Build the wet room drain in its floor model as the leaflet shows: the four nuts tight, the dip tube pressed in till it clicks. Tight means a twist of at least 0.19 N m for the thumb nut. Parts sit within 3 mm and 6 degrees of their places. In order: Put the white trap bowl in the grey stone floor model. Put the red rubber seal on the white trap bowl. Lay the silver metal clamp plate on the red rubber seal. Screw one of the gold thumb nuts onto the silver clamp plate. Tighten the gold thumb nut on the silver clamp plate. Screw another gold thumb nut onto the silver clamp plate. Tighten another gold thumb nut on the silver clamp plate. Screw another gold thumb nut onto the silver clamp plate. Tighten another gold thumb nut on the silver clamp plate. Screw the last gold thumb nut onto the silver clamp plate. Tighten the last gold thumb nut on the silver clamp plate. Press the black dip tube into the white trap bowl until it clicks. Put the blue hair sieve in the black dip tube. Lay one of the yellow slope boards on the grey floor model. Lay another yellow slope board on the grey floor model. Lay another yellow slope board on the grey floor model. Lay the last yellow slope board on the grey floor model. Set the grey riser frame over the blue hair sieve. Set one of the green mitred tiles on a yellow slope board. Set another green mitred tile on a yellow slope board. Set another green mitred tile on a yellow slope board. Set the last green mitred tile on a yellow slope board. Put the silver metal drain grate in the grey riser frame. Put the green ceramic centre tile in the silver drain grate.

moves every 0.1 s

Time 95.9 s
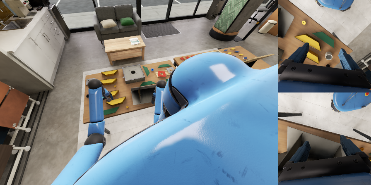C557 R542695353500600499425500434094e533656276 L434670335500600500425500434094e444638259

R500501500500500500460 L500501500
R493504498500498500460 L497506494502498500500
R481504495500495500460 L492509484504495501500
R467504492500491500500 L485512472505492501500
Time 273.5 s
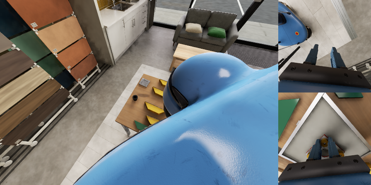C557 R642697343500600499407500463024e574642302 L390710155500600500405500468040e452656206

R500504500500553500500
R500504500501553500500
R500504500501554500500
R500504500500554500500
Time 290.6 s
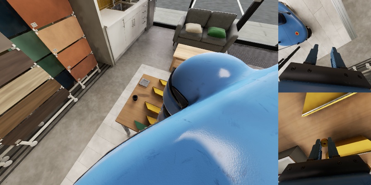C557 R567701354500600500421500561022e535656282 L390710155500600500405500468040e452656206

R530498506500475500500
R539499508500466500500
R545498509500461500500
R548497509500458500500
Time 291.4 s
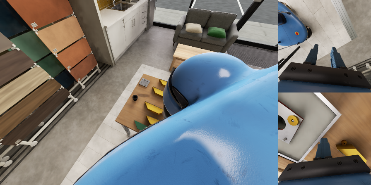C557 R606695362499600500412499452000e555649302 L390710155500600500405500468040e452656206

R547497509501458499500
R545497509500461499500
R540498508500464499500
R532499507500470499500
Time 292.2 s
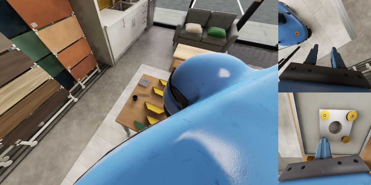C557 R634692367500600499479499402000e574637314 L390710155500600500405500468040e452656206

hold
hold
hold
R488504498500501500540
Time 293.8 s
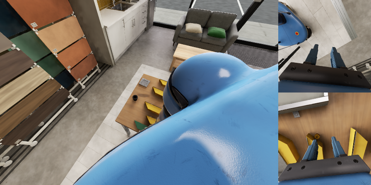C557 R574694357501600500459500409043e539655288 L391710155500600500405500468040e452656206

R485506498500502501500
R493505499
R498504500500500500500
hold
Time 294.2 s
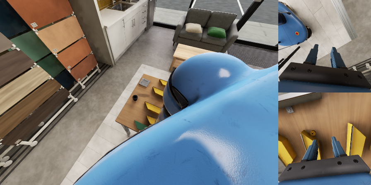C557 R570694356500600500458500409043e537655286 L390710155500600500405500468040e452656206

hold
R503506502502508501503
R506508505505518502500
R509510508508527504500
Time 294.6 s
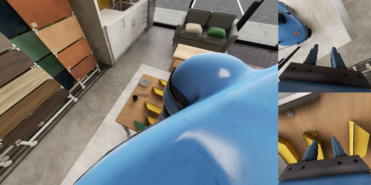C557 R571695357499600504446503416043e537655285 L390710155500600500405500468040e452656206

R511512510509534506500
R512513510509536507503
R512512509509534508496
R510512507508528508500
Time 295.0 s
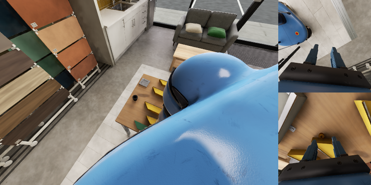C557 R576699362494598519411504455046e537655284 L390710155500600500405500468040e452656206

R507512506506521506500
R504513503503513503506
R502514501501506502500
R501511500
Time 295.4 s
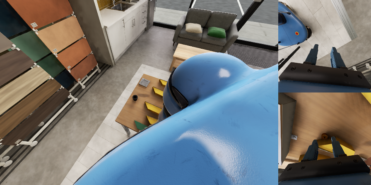C557 R578703363493596526403499476042e537655283 L390710155500600500405500468040e452656206

hold
hold
hold
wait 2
R499512503
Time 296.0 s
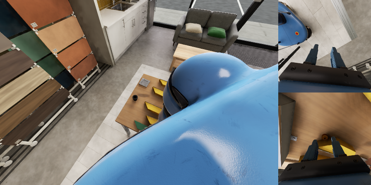C557 R579704363493596526403499476042e537655283 L390710155500600500405500468040e452656206

R499521506501500499500
R499522506
R498519505
R499516504
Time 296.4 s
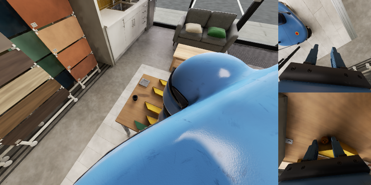C557 R578710365494596527403500476042e537655283 L390710155500600500405500468040e452656206

R499514502
R500509501
hold
R500504500
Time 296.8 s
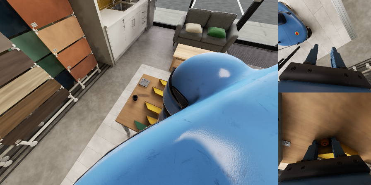C557 R578714366494596527403500476042e537655284 L390710155500600500405500468040e452656206

R500504500500500500460
R500504500500499500460
R500504500500500500460
hold
R500504500500500500470
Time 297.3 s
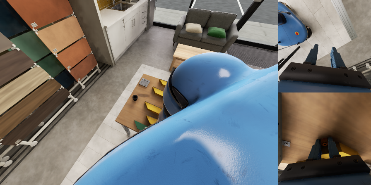C557 R578714366494596527403500476024e537655284 L390710155500600500405500468040e452656206

hold
R500502499
R500495497
R501487496
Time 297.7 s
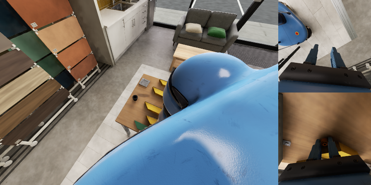C557 R578712366494596527403500476024e537655283 L390710155500600500405500468040e452656206

R501487496
R501491496
R501497498
hold
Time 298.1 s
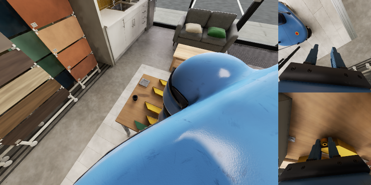C557 R578707364494596527403500476024e537655283 L390710155500600500405500468040e452656206

hold
hold
R496501498496495497500
R492499495491490494500
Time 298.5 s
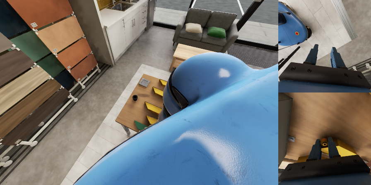C557 R578707364494596526403501475024e537655283 L390710155500600500405500468040e452656206

R488498492487486491500
R485497490483482490500
R483495490481480490500
R482495491480480489500
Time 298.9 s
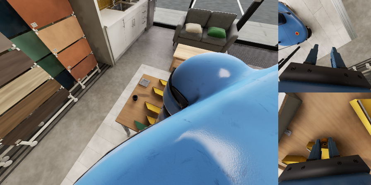C557 R572704361504600504413506452024e537655286 L390710155500600500405500468040e452656206

R480499494480480487500
R477502497480482486500
R474505501482484483500
R473508504484485481500
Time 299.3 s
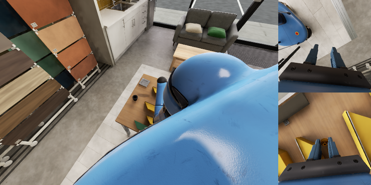C557 R563702359528594479431504427024e534654293 L390710155500600500405500468040e452656206

R472509505484487480500
R474509505485489481500
R480512504484491481500
R488514503485494481500
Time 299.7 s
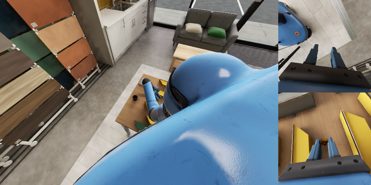C557 R550705361563569465449502414024e528651304 L391710155500600500405500468040e452656206

R494514501488498483500
R498515500490500485500
R500513500493500489500
R500509500496500493500
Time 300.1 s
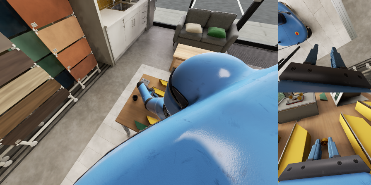C557 R549709361577546457451500413024e521645319 L390710155500600500405500468040e452656206

R500507499
hold
hold
hold
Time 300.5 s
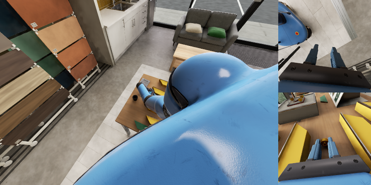C557 R549710361578544456451500413024e521643321 L390710155500600500405500468040e452656206

R500507500
R500509500499500500518
R500508500
hold
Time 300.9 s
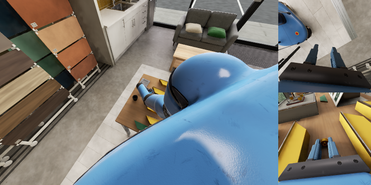C557 R549711361578543456451499413024e520642323 L390710155500600500405500468040e452656206

hold
hold
hold
R500503500501500500500
